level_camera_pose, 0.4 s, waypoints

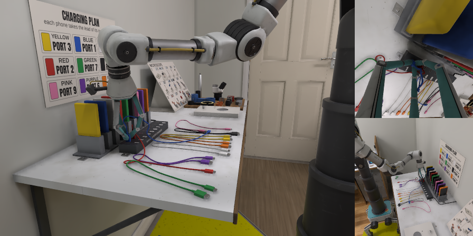R -162 236 701, -2 96 29, 26 -27 93, 0, tips 0 -10 196, 3 4 200, -3 4 199. Base. Camera 286, 0 25 97, 100 2 0
R459559425498596529526473593000t500500500i500500500m500500500 B500500500

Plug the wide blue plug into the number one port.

R459560425498596529526473593072t500535484i453471465m547471466
